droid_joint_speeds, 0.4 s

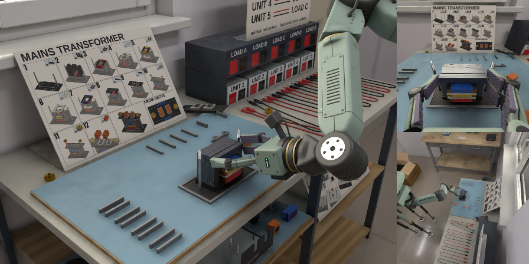R joints -2 110 -121 120 -141 102 136, 708 289 92, 94 -12 -32, -13 -99 0, 95. Torso joints 581. Base. Camera 340 949 512, 51 -74 -44, -82 -57 0

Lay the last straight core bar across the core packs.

[-0.01, 0.00, 0.01, -0.03, 0.03, 0.00, -0.03, 0.28, 0.000, 0.000, 0.000, 0.000]
